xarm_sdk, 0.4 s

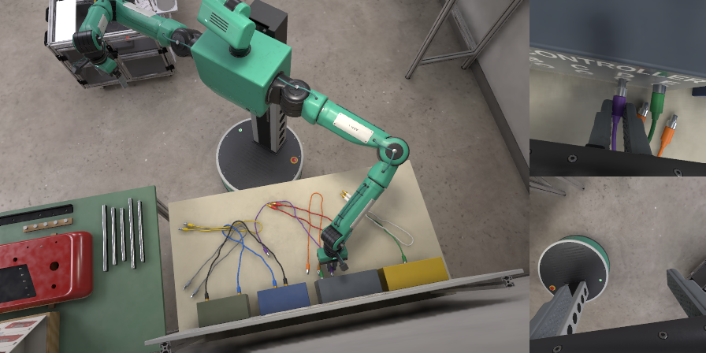R 347 -433 375, 0 0 -100, 0 -100 0, 110. L 483 685 69, 32 29 -90, 67 -74 1, 13. Base. Camera 729 568 1546, -28 -21 -94, -53 84 -3
right.set_servo_cartesian([347.0, -433.0, 375.2, -179.9, 0.0, 0.0])
right.set_gripper_position(850)
left.set_servo_cartesian([482.8, 684.9, 68.6, 179.6, -25.5, 42.5])
left.set_gripper_position(103)
base.move(0.0, 0.0, 0.0)

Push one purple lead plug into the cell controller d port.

right.set_servo_cartesian([346.8, -433.7, 374.9, -179.9, 0.0, 0.0])
left.set_servo_cartesian([490.6, 692.2, 69.1, 179.6, -25.5, 42.5])
left.set_gripper_position(0)
base.move(-0.1, -0.1, 0.0)
